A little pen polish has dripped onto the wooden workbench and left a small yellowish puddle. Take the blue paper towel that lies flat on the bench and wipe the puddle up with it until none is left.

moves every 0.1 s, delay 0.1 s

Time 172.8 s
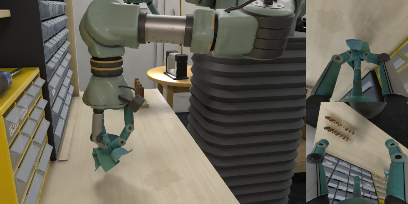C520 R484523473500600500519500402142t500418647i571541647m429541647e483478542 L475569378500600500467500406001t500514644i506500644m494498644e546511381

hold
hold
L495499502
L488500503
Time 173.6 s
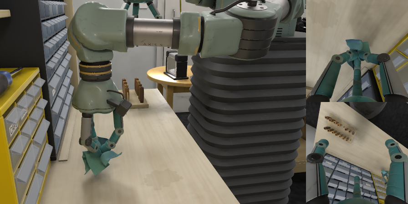C520 R484523473500600500519500402142t500418647i571541647m429541647e483478542 L467573379500600500467500406001t500514644i506500644m494498644e538512387

L489528501
L495523501
L500514501
hold
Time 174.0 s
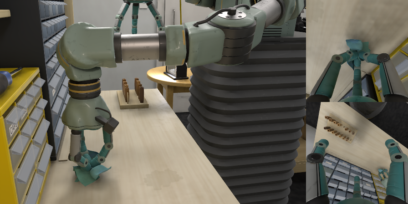C520 R484523473500600500519500402142t500418647i571541647m429541647e483478542 L464581378500600500467500406001t500514644i506500644m494498644e534516391

L501501502
hold
hold
hold
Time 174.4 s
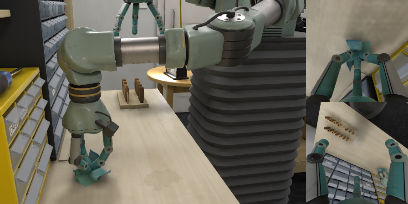C520 R484523473500600500519500402142t500418647i571541647m429541647e483478542 L464582379500600500467500406001t500514644i506500644m494498644e534516391

Lt500475484i467516468m533517469
Lt500487492i479508482m520510483
Lt500512501i508492499m491493500
Lt500529503i530479502m470481503
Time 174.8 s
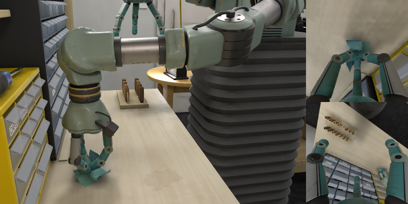C520 R484523473500600500519500402142t500418647i571541647m429541647e483478542 L464582379500600500467500406003t500515643i508499643m493497643e534516391

Lt500533504i534476503m465478504
Lt500521502
Li512493500m488493500
Lt500501500
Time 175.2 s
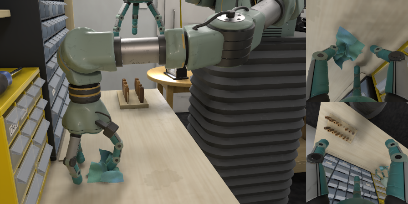C520 R484523473500600500519500402142t500418647i571541647m429541647e483478542 L464582379500600500467500406075t500546647i539477646m460477647e534516391

L501497501
L501492501
L501485501m501500500
L503471501
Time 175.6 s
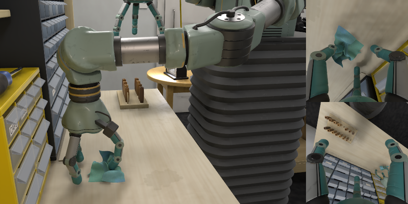C520 R484523473500600500519500402142t500418647i571541647m429541647e483478542 L464581378500600500467500406076t500546647i540477646m460477647e534516391

L507456501
L517443500e514476483
L528438499
L539442499
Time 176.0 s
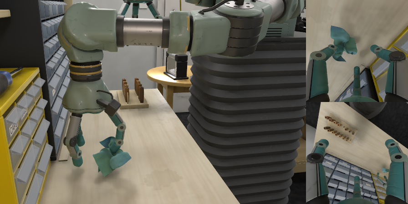C520 R484523473500600500519500402142t500418647i571541647m429541647e483478542 L467567378500600499467499406075t500546647i540477646m461477647e538509386

L544451499
L540465499
L531476500
L519486501
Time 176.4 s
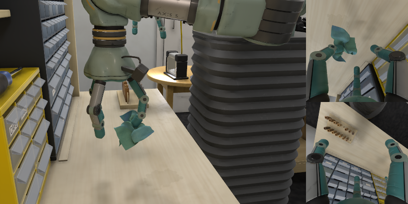C520 R485523473500600500519500402142t500418647i571541647m429541647e483478542 L479555377499600499467499406075t500546647i540477646m461477647e549504378

hold
L504496501
hold
hold
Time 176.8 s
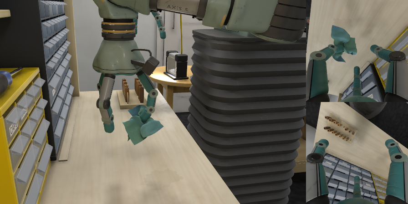C520 R484523473500600500519500402142t500418647i571541647m429541647e483478542 L481553377500600500467500406075t500546647i540477646m461477647e551503377

hold
hold
L496503502500500499500t500498500i499501500m501501500
L490508503500500498500t500490500i491505500m508506500
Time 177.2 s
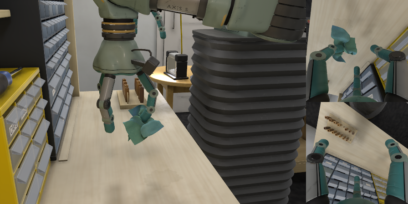C520 R484523473500600500519500402142t500418647i571541647m429541647e483478542 L481553377500600500467500406075t500545647i540477646m461477647e551503377

L479518505500500497500t500488500i490506500m510506500
L470526507500500496500t500488500i490506500m510506500
L464534508501500495500t500487500i490506500m511506500
L464540508501500495500t500489500i490506500m511506500
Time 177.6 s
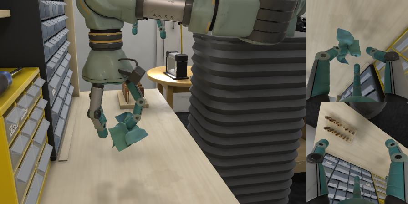C520 R484523473500600500519500402142t500418647i571541647m429541647e483478542 L473560378504600500467502406047t500530647i528484646m472484647e541505383

L471546506501500495500t500494500i492505500m505503500
L480550505t500497500i496502500m504503500
L489546503t500497499i498501499m503502499
L496538502t500493498i494503498m508505497
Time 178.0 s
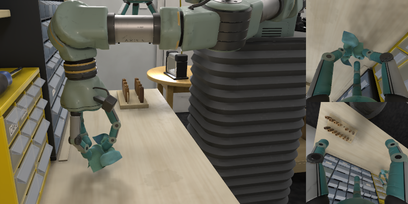C520 R484523473500600500519500402142t500418647i571541647m429541647e483478542 L465575380509600502467505406031t500523647i521488646m479488647e530511393

L499528502499500500500t500500499i499500500m501500500
L501521502t500502501i500500501
L501513502
hold
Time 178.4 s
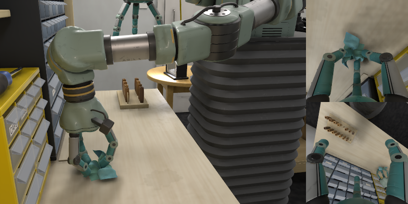C520 R485523473500600500519500402142t500418647i571541647m429541647e483478542 L465583380509600501467504406029t500523647i520489646m481489646e528515396

hold
Lt500501500
Lm499500500
hold
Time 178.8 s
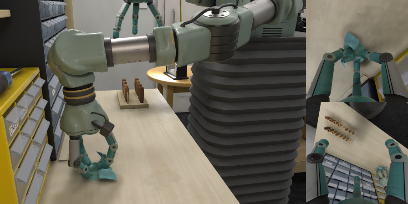C520 R485523473500600500519500402142t500418647i571541647m429541647e483478542 L464583380509600501467504406029t500522646i520489647m481488646e528515396

Lt500495500m505504500
Lt500488502m508506501
hold
Lt500495502m503502502
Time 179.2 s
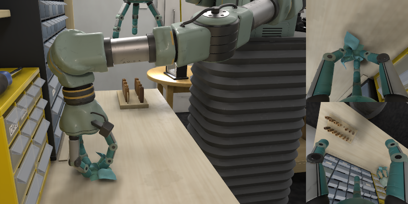C520 R484523473500600500519500402142t500418647i571541647m429541647e483478542 L464583379508600501467504406018t500513648i520489647m487492647e528515396

Lt500497500m503502500
hold
Lm504503500
Lm504503500
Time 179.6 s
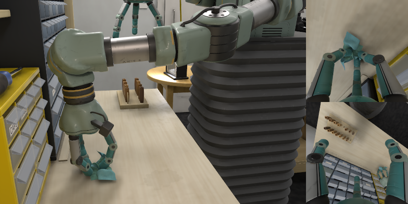C520 R484523473500600500519500402142t500418647i571541647m429541647e483478542 L464583379508600501467503406014t500511648i520489647m490494648e528515396

hold
hold
Lm500499500
Lt500500501m499499501
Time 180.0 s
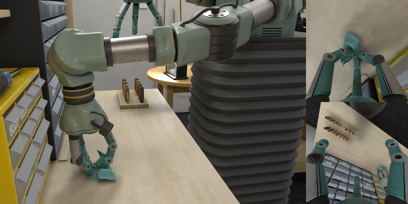C520 R484523473500600500519500402142t500418647i571541647m429541647e483478542 L464583380508600501467504406012t500511648i520489647m492496648e528515396

hold
Lt500501501m499499501
hold
Li506496500m500500501
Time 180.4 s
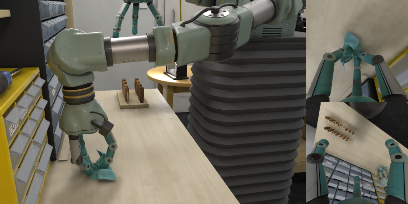C520 R484523473500600500519500402142t500418647i571541647m429541647e483478542 L464583380508600501467504406012t500510648i520489647m492496648e528515396

Li514492501m502501500
Li521488504m503502500
Li521488502
Li521488500m501501500
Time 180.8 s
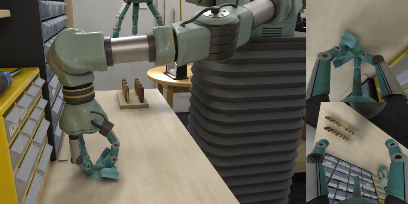C520 R484523473500600500519500402142t500418647i571541647m429541647e483478542 L464583380508600501467504406024t500511649i537479650m493497649e528515396

Li521488498
Li521488497
Li519489496
Li515491496m499500500
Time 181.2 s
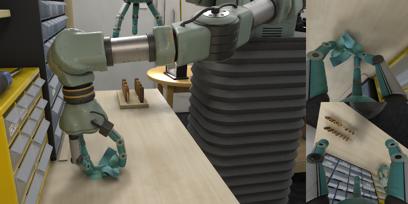C520 R484523473500600500519500402142t500418647i571541647m429541647e483478542 L464583380508600501467504406043t500511649i560465647m493497649e528515396

Li511493497
hold
Li507496498
Li506497498
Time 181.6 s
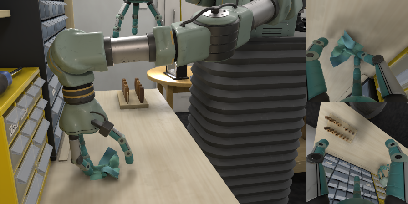C520 R484523473500600500519500402142t500418647i571541647m429541647e483478542 L464583380508600501467504406052t500510648i572458644m493496648e528515396

Li506497498
Li505497498
Li505497498
L501500501500500501500
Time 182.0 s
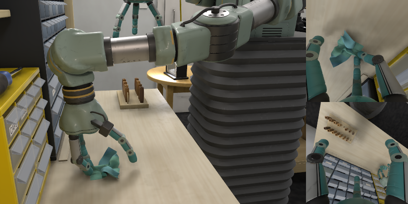C520 R484523473500600500519500402142t500418647i571541647m429541647e483478542 L464583380508600501467504406057t500511648i579454641m493496648e528515396

L499497501500500503500
L495496499499500506500
L492495497499500508500t500499500m500501500
L493496497t500496500m502502500
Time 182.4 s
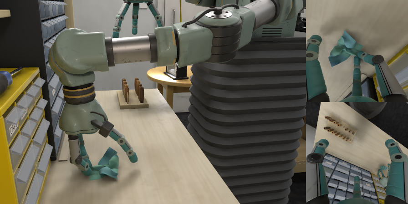C520 R484523473500600500519500402142t500418647i571541647m429541647e483478542 L462583379504600500467502406059t500511649i581453641m492496649e529515395

L496496498
hold
Lt500497499
hold
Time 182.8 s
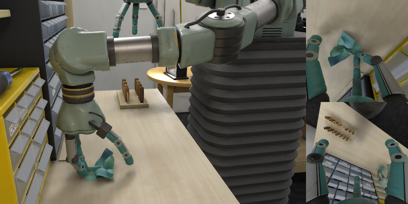C520 R484523473500600500519500402142t500418647i571541647m429541647e483478542 L461582378501600500467500406058t500509650i581453641m493495650e530516394

L501498502
Lt500503499i482510509m495498499
Lt500530496i450529508m474486495
Lt500539493i461522505m463479492
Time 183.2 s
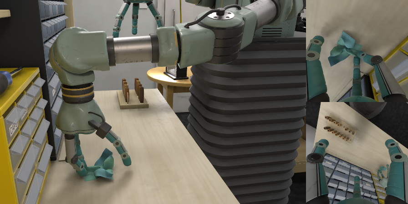C520 R484523473500600500519500402142t500418647i571541647m429541647e483478542 L461582378501600500467500406053t500517649i562464649m487492648e530516394

Lt500532497i481511498m467481497
Lt500525500i507496497m475485501
Lt500521502i517490498m481489502
Li514492499
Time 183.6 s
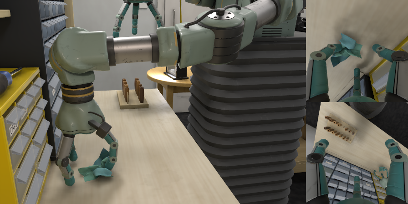C520 R484523473500600500519500402142t500418647i571541647m429541647e483478542 L461582378501600500467500406098t500558647i549472647m450471646e530516394

hold
hold
hold
hold
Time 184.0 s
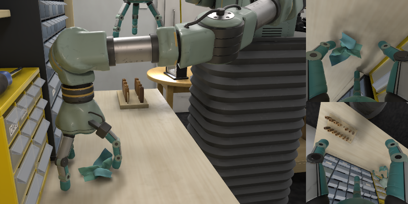C520 R484523473500600500519500402142t500418647i571541647m429541647e483478542 L461582378501600500467500406114t500565647i557467647m444468646e530516394

hold
hold
L502494502
L503489502
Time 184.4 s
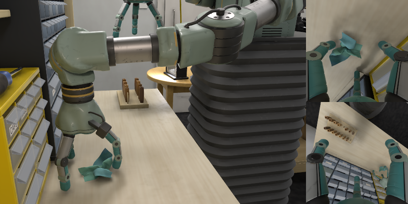C520 R484523473500600500519500402142t500418647i571541647m429541647e483478542 L461582378501600500467500406114t500565647i557467647m444467646e530516394

L504479501
L507470501
L513460501
L521453500
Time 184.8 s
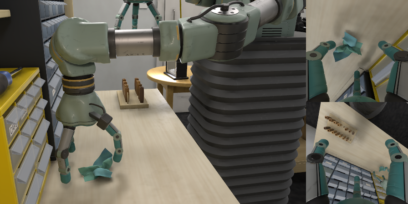C520 R484523473500600500519500402142t500418647i571541647m429541647e483478542 L462575378501600500467500406114t500565647i557467647m444467646e532512391

L530451500
L537450499e533482473
L540456499500500500500
L538461499
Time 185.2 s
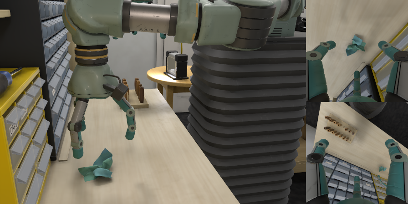C520 R484523473500600500519500402142t500418647i571541647m429541647e483478542 L471561378500600500467500406114t500565647i557467647m444468646e542506382

L531470500
L523478501
L515487502
hold
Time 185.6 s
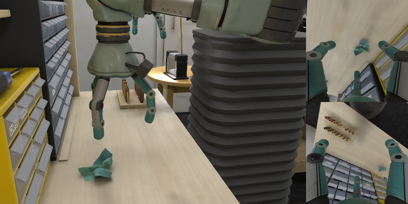C520 R484523473500600500519500402142t500418647i571541647m429541647e483478542 L479554377500600500467500406114t500565647i557467647m444468646e550503378

L504496502
hold
hold
hold
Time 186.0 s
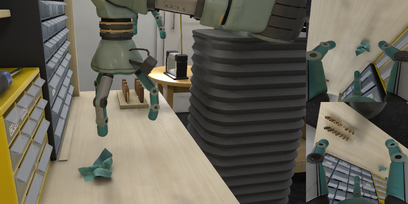C520 R484523473500600500519500402142t500418647i571541647m429541647e483478542 L480553378500600500467500406114t500565647i557467647m444468646e550503377

hold
hold
hold
hold
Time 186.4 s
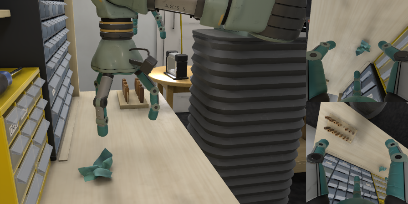C520 R484523473500600500519500402142t500418647i571541647m429541647e483478542 L480553378501600500467500406114t500565647i557467647m444468646e550503377

hold
hold
hold
hold
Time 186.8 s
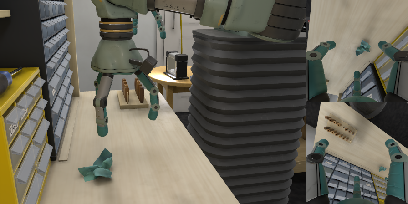C520 R484523473500600500519500402142t500418647i571541647m429541647e483478542 L480553378500600500467500406114t500565647i557467647m444468646e550503377

hold
hold
hold
hold
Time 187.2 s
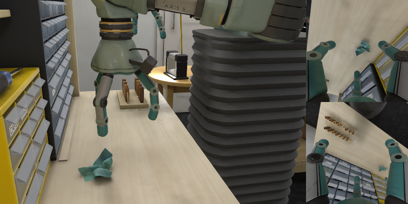C520 R484523473500600500519500402142t500418647i571541647m429541647e483478542 L480553378500600500467500406114t500565647i557467647m444468646e550503377

hold
hold
hold
hold
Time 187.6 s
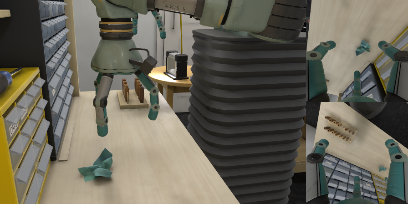C520 R484523473500600500519500402142t500418647i571541647m429541647e483478542 L480553378500600500467500406114t500565647i557467647m444468646e550503377

done
